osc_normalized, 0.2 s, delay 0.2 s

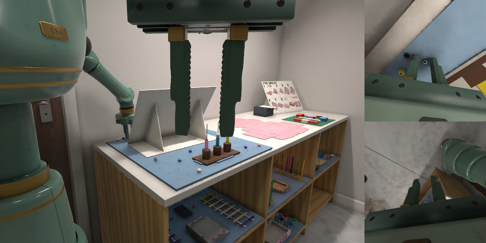R 416 -168 1102, 0 0 -100, -100 -8 0, 26. L -13 613 828, 1 13 -99, 100 -8 0, 26. Base. Camera 430 -345 1142, -18 96 -23, 98 18 0

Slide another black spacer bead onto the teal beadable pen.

[0.000, 0.000, 0.000, 0.000, 0.000, 0.000, 0.53, 0.004, 0.005, -0.013, 0.000, 0.000, 0.000, 0.61, 0.000, 0.000, 0.000]
